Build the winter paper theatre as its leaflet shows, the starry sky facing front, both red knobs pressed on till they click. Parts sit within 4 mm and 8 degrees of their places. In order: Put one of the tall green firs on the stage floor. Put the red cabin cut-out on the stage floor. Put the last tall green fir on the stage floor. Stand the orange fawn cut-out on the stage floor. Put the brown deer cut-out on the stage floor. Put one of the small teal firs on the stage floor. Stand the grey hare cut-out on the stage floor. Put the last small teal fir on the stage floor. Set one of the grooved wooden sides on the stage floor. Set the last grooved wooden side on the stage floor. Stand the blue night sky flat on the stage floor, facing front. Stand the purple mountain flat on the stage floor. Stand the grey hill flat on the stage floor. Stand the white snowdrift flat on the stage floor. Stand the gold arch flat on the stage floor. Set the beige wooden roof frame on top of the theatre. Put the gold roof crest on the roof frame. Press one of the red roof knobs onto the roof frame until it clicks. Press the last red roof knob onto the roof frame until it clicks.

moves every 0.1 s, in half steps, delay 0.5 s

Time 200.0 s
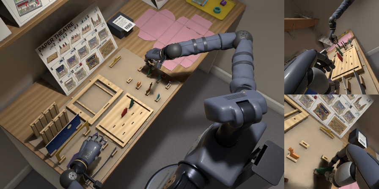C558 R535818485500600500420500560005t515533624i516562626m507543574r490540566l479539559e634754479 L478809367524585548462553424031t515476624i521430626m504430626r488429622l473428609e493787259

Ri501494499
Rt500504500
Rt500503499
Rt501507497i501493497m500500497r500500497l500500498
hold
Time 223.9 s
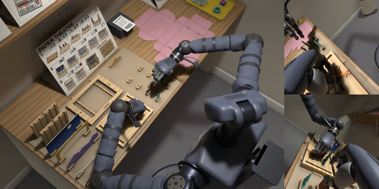C558 R543809454461585464439447442018t515523624i515570626m506544574r490540566l479539560e647755476 L519829416500600500424500435001t518468606i519447608m506457574r490460566l478461560e483797327

L490422502498496496500t500496500
L486422504496492492500t500501500
L482434506496484486500t500498499i501504498m500500499r500500499l500500499
L479448506494476479500t500497498i501505497m500500497r500500497l500500497
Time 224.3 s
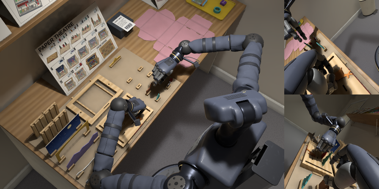C558 R543809454461585464439447442018t515523624i515570626m506544574r490540566l479539560e647755476 L518823416500600500424500435000t518463606i519448608m506457574r490460566l479461560e482795328

L476456504494474476500m500500497
L475462505495472475500t501496498m500500497r500500497l501500497
L474468507495472475500m500500497r500500497l501499498
L471472507494472476500m500500497r500500497l501499498
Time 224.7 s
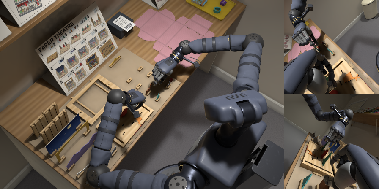C558 R543809454461585464439447442018t515523624i515570626m506544574r490540566l479539560e647755476 L516806417503600499426501433000t517460607i519448608m506457574r490460566l479461560e479787331

L468476507495472478500m500500497r500500497l500500498e494494485
L465480507495474478500m500500497r500500497l500500498
L461488509496474476500r500499498
L461496509495472475500m500499498l500499499
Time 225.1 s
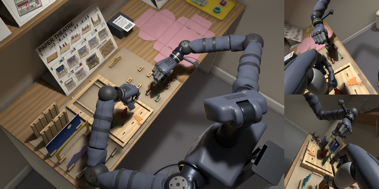C558 R543809454461585464439447442018t515523624i515570626m506544574r490540566l479539560e647755476 L512796418520598497441510419000t517460606i519449607m506457570r490460563l479461557e478785330

L461502509494472476500r500499499l500499499
R497498497t500503500i500495499 L461504509495472478500r499499499
R479490488499506502500t500504500i500493499 L462510508495472478500
R455478476497512503500t500504500i500494500 L464514506494474476500r500499499
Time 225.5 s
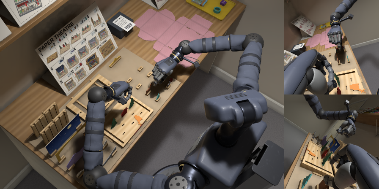C558 R543809454461585464439447442018t515523624i515570626m506544574r490540566l479539560e647755476 L506790420538593499462515409000t517460606i519449607m507457567r490460560l479460554e477784328

R439470464496514505500t500504500i500496500 L465518507494474476500
R428466461498516506500t500504500 L468524507494472476500
R425466459498516506500t500504500 L471524504496472476500
R424464457498516506500t500502499i500497499r500500499l500500499 L473526504496472476500
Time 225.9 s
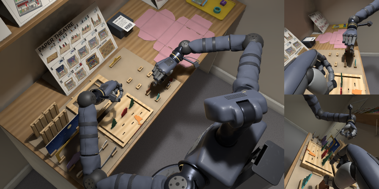C558 R543809454461585464439447442017t515524624i515569625m506544574r490540566l479539560e647755476 L498790422554584506485516402000t517460606i519449607m507456565r490459558l478459552e477786325

R424462457496516507500t500501500i500499500r501500500 L479528503495472478500
R424462457496516507500t500502500i500498500 L485526503495474478500
R425464459496516505500t501506499i501495499m500500497r500501498l500501498 L492516501496484486500
R425464459496516505500t500500501i500501500m499500500r499500500l500500501 L497506500498494496500
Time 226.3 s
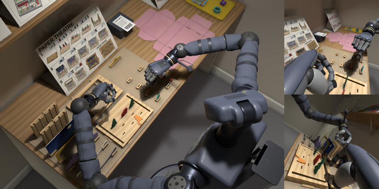C558 R530803447455583466435444449009t515529624i515562625m506544574r490540566l479539560e640754478 L491793424566574514508512401000t518460606i519449607m507456565r490458557l478459552e478790321

R433468462496516507500m500500501
R443472468498514506500t499497501r500500501 L501500498
R467484480499510504500
R489494494
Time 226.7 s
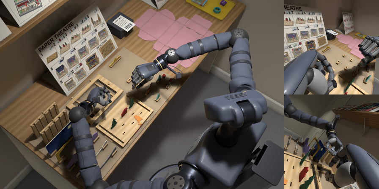C558 R513795437448580469432440459005t515532624i516561625m506544574r491540566l479539559e628752480 L486799425574562527530505405000t517460606i519449607m507456565r490458557l478459552e480795316

hold
hold
R524510512501494498500t500497500i499504501 L507492501502512510500
R549522525501488496500t500492500i499509501 L514486499505522519500t500501500i500498500m500500502r500500502l500500501
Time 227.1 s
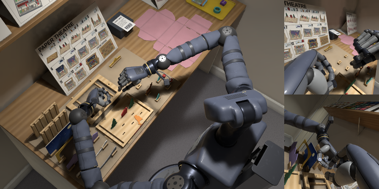C558 R498788429443577473429437468005t515532625i516561625m506544574r490540566l478539560e613749480 L486799425575560528533503406000t518460606i519449607m507456565r490458557l478459552e480796316

R566530537502484494500 L523482498505526525500t500509501i499488500r500501504
R575534541504484495500i500505500 L527482496505528525500t499515501i497481500m500501507r500503505l501502505
R576534543504484495500 L525482495504526524500t499515500i497483500m500500504r500501506l500501503
R576536540504484493500 L526482493504526524500i499490500m500500506e490476515
